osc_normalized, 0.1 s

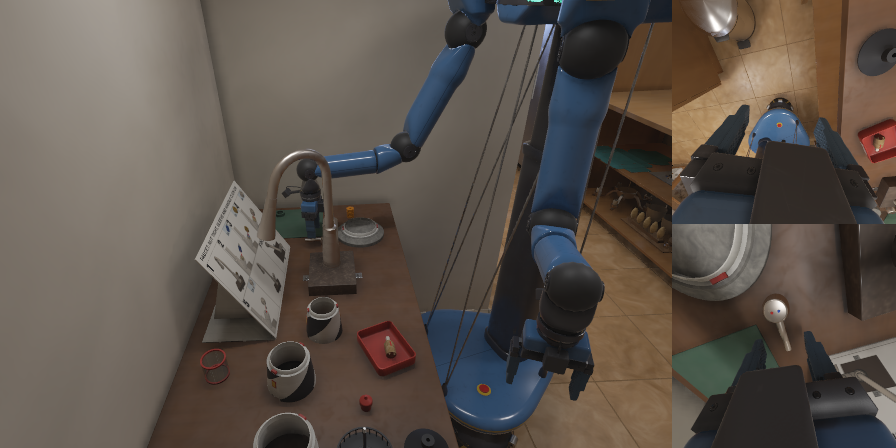R 553 -282 57, 0 0 -100, 45 89 0, 56. L 331 520 146, 0 0 -100, 78 -62 0, 94. Base. Camera 803 867 780, -24 -82 -51, -95 30 -4

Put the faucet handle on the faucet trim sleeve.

[-0.076, 0.022, -0.015, 0.000, 0.000, 0.042, -0.10, 0.000, 0.000, 0.000, 0.000, 0.000, 0.000, -1.00, 0.000, 0.000, 0.000]
